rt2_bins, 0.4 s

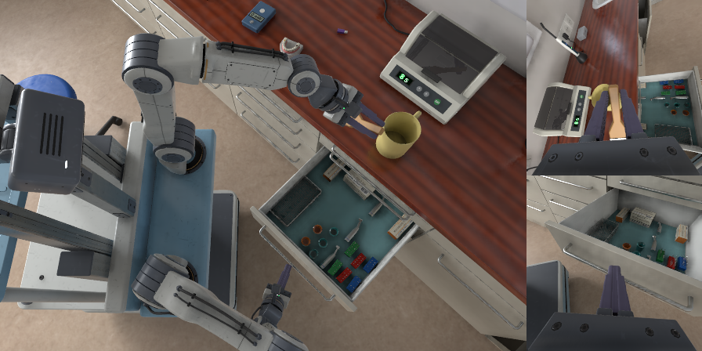R 583 -122 142, 30 77 -57, 93 -37 -1, 0. L 792 156 630, 72 -15 -68, -53 -75 -39, 22. Camera 583 -233 1418, -6 33 -94, 100 1 -6

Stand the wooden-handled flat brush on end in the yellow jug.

0 136 130 111 127 128 108 255 188 150 159 83 124 163 255
